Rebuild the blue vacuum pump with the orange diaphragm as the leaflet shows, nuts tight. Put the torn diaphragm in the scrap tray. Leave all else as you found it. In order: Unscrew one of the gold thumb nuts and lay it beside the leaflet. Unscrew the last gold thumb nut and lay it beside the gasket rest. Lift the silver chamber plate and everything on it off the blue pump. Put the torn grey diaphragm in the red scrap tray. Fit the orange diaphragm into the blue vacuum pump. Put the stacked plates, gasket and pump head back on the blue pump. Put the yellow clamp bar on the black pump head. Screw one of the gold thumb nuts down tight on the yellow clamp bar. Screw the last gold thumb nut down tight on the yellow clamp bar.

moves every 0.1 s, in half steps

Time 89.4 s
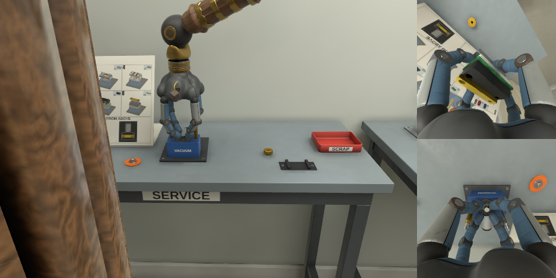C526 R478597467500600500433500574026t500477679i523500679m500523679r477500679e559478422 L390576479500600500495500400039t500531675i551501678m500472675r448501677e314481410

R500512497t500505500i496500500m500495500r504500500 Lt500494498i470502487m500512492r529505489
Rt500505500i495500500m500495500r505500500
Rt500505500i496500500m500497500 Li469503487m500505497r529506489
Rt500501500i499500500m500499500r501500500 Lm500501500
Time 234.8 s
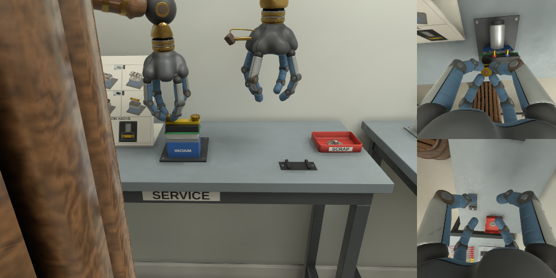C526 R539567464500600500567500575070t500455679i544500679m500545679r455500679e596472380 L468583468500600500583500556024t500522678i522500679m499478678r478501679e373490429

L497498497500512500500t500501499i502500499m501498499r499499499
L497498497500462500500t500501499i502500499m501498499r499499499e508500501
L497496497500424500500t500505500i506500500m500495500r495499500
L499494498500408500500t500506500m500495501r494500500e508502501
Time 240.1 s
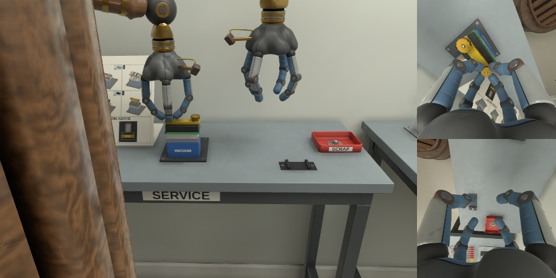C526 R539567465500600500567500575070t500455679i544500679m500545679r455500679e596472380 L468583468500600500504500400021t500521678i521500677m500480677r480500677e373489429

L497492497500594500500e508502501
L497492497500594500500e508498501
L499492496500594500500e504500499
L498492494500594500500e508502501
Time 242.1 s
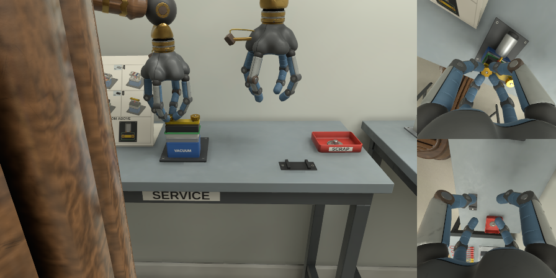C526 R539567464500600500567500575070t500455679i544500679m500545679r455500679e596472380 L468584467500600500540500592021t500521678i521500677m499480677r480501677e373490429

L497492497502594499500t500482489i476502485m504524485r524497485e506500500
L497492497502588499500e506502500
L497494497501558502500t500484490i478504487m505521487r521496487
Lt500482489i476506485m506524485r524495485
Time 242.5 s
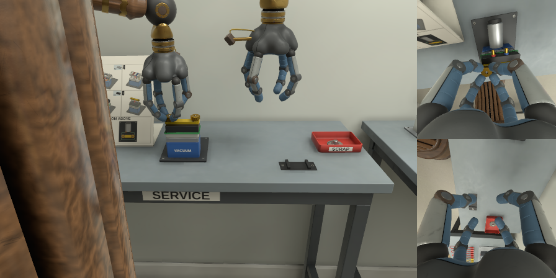C526 R539567464500600500567500575070t500455679i544500679m500545679r455500679e596472380 L468584468500600500584500554021t500521678i521497677m497480677r480503677e373490429

L497492497500504500500m507524485r524494485
Li475507484m508524485r524493485
Li475508484
Lt500486492i480504488m504519489r519496489
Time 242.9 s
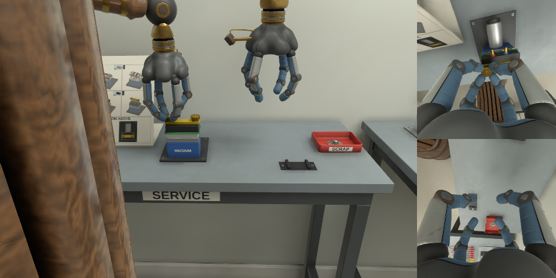C526 R539567465500600500567500575070t500455679i544500679m500545679r455500679e596472380 L468583468500600500585500553021t500521678i521498677m497480677r480502677e373490429

Lt500494497i492502496m503508496r508498496
Lt500501500i501500500m500499500r499500500
Lt500501500i501500500
Lt500501500i501500500m500499500r499500500
L497498497t500502499i502500499m500498499r498500499
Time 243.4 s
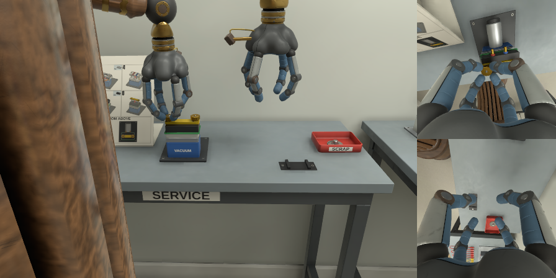C526 R539567464500600500567500575070t500455679i544500679m500545679r455500679e596472380 L468583467500600500585500552025t500523678i523497678m497478678r478503678e373489429

Lt500504500i504500500m500496500r496500500
Lt500503500i503500500
Lt500503501i503501501m502496501r496499501
Li503502501m503496501r497498501
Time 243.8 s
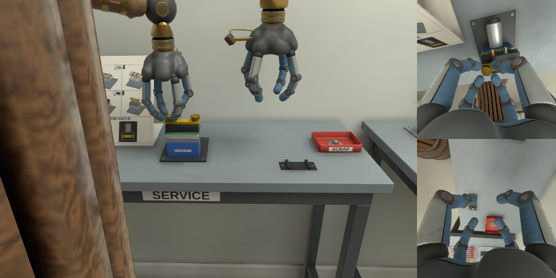C526 R539567464500600500567500575070t500455679i544500679m500545679r455500679e596472380 L468583468500600500585500552033t500527678i526497678m497474678r474503678e373489429

Lt500502501
Lr498498500
L497498497500496500500
L497498497500464500500t500501500i501501500r499499500
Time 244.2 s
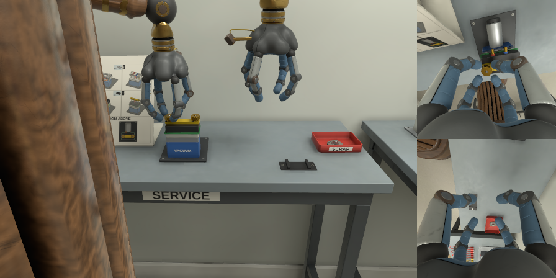C526 R539567464500600500567500575070t500455679i544500679m500545679r455500679e596472380 L468583467500600500585500552038t500528679i528499678m499471679r472500678e373489429

L497496497502428499500t500498500i499501501m501501500r501500501e503502500
L497496497502412499500t500495500i496501501m501505500r507500501
L499496498500408500500t500495500m500505500r505500500e511502501
L499498498500406500500t500495500i494500500m500505500r506500500
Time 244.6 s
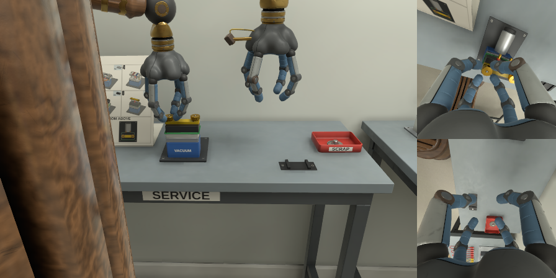C526 R539567464500600500567500575070t500455679i544500679m500545679r455500679e596473380 L468583467500600500538500592030t500525679i526500679m500475679r475500679e373489429

L500500497500408500500t500495500i494500500m500505500r505500500e507504499
L499500496500458500500t500497498i495500497m500504498r505500497
L497498497500534500500t500490494i485500491m500514492r515500491
L497500497500582500500t500485491i478499487m500520488r522501487e508504501
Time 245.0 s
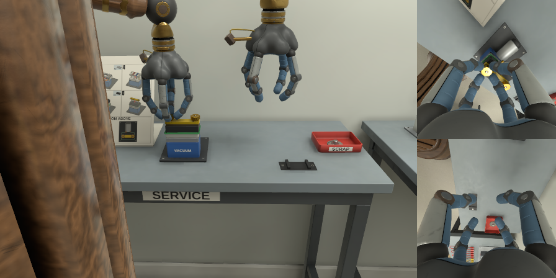C526 R539567464500600500567500575070t500455679i544500679m500545679r455500679e596473380 L468583467500600500513500599023t500522678i521500678m499479678r479501678e373490429

L497496497500594500500t500486492i481501489m501517490r520499489
L499496496500594500500t500485492i479504488m504520489r523496487e504502499
L499498496500594500500t500487493i483508490m508517490r520493488
L496498495500572500500t500485492i480511488m510519489r522490487
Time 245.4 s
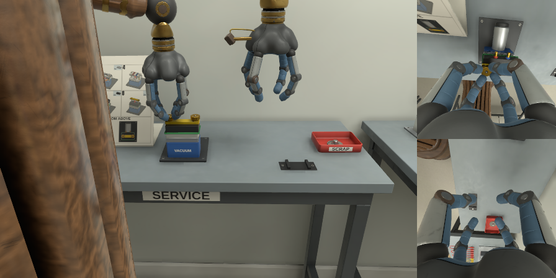C526 R539567465500600500567500575070t500455679i544500679m500545679r455500679e596472380 L468583468500600500575500567018t500519677i519493677m494482676r482506676e373490429

L495500497500532500500t500487493i481514489m511516491r517489490
L497506500500508500500t500494497i484505491m503513493r514495492
Lt500493496i483505490m503514492r515496491e511500501
Li482505489m503515491r516496490
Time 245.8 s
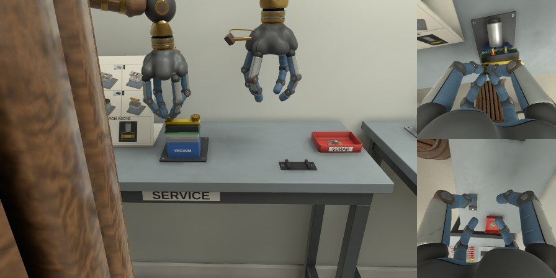C526 R539567464500600500567500575070t500455679i544500679m500545679r455500679e596473380 L468582467500600500584500555011t500515675i518495676m497484675r484504675e373489429

Lt500492495i481505489m503516490r517496490
Lt500491495i480504488m503517490r518496489
L497502500t500494496i484504490m503514492r515496491
L497496500t500502499i495504496m503502497r503496497
L499492498t500512503i508504501m503490502r490496502
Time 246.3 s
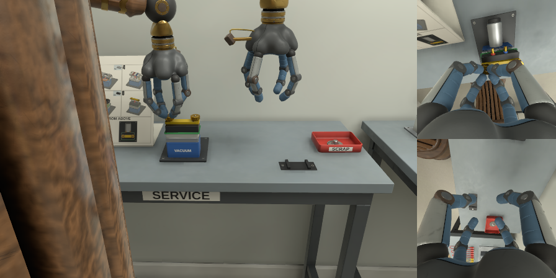C526 R539567464500600500567500575070t500455679i544500679m500545679r455500679e596473380 L468582467500600500584500555012t500515675i518495676m497484675r484505675e373489429

L499490498t500511505i508504503m503490504r490496504
L497482497t500511504i512503504m502487505r487498504
L496474495t500511501i513502502m501487502r487499502
L493464498500492500500t500514499i515501500m500485500r485499500
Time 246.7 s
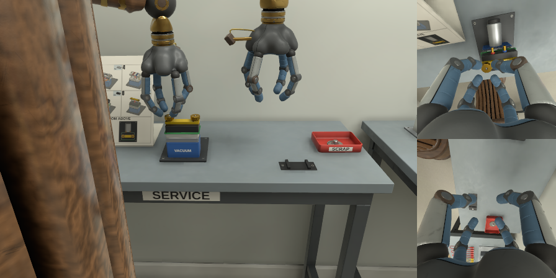C526 R539567464500600500567500575070t500455679i544500679m500545679r455500679e596473380 L468578467500600500584500555040t500530679i529500679m500471679r471500679e372487429

L487460498500480500500t500515500i516500500m500485500r484500500
L475462498500470500500m500489500r489500500e484478500
Re497502508 L460470500500464500500e472480498
L450476501500462500500t500501500i502500500e462486496
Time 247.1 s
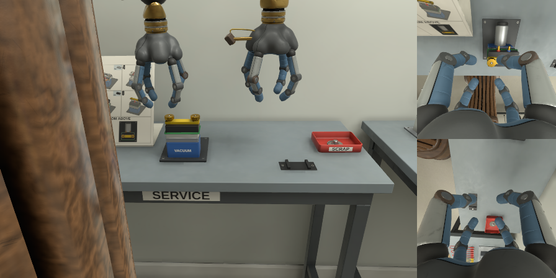C526 R539567464500600500567500575070t500455679i544500679m500545679r455500679e596472380 L463571468500600501571499571069t500545679i544500679m500456679r456500679e367482429

L448482498500464500500e462492496
L449480499500464500500e464488495
L450480501498464501500e465488493
L452482499497464500500e465494493
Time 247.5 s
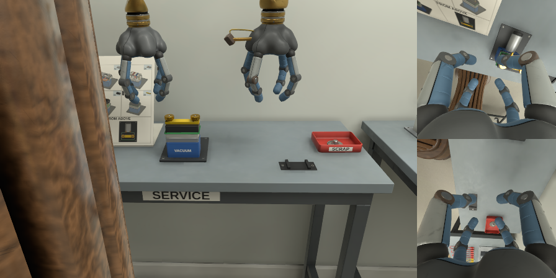C526 R539567464500600500567500575070t500455679i544500679m500545679r455500679e596473380 L452567468500600501548499588070t500545679i545500679m500455679r455500679e357479427

L455482500500468500500e468492493
L462488499500476500500e476492494
L475492498500484500500
L487494498498490501500
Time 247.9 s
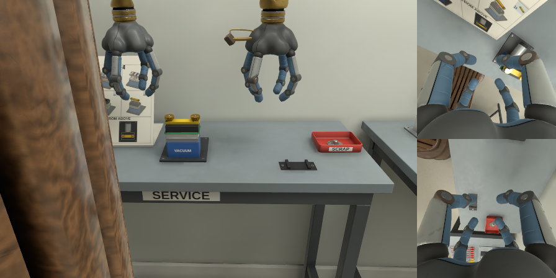C526 R539567464500600500567500575070t500455679i544500679m500545679r455500679e596473380 L445565468500600501531499595070t500545679i545500679m500455679r455500679e350477426

hold
L497498497
hold
hold
hold
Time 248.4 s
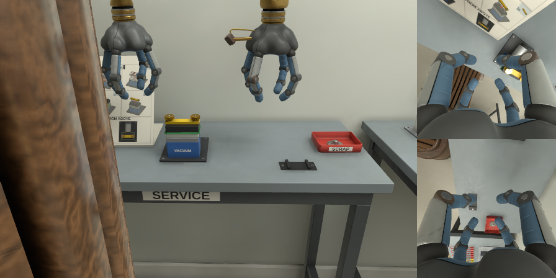C526 R539567464500600500567500575070t500455679i544500679m500545679r455500679e596473380 L444564468500600500528500596070t500545679i545500679m500455679r455500679e350476426

hold
L499502498
hold
hold
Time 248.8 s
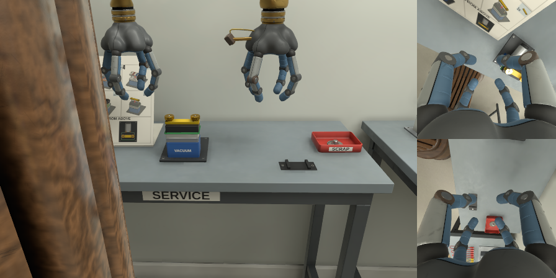C526 R539567464500600500567500575070t500455679i544500679m500545679r455500679e596473380 L444565468500600500528500596070t500545679i545500679m500455679r455500679e350477426

hold
hold
hold
hold
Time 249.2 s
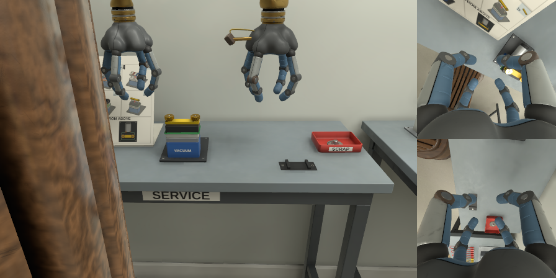C526 R539567464500600500567500575070t500455679i544500679m500545679r455500679e596473380 L444564468500600500528500596070t500545679i545500679m500455679r455500679e350477426

hold
hold
hold
hold
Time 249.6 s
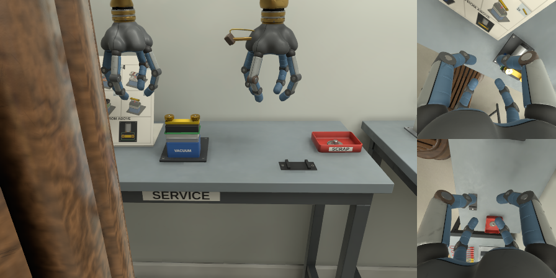C526 R539567464500600500567500575070t500455679i544500679m500545679r455500679e596473380 L444564468500600500528500596070t500545679i545500679m500455679r455500679e350477426

done
